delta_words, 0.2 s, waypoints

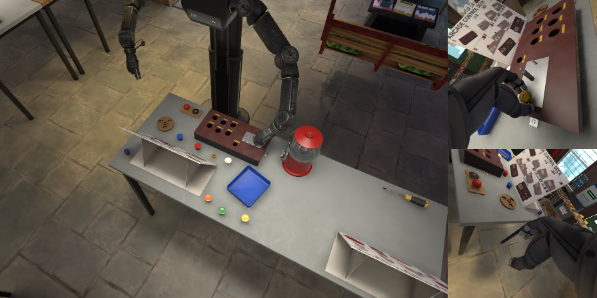R -489 1138 1236, 0 100 0, 21 0 -98, 50, tips 13 8 104, 20 71 106, 5 71 105, -8 34 56, -18 33 50. L 197 1216 817, -1 100 0, 97 1 25, 31, tips 13 -17 104, 20 -61 105, 5 -61 105, -8 -34 54, -18 -33 48. Base. Camera 2090, 0 84 54, 100 0 0

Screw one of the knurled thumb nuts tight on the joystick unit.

R away 1 open 1t500499501i500500500m500500500r500500500l500500500 L right 1 away 2 ccw 30 close 1t499499500i500500500m500500500r500500502l501500500 B500500500
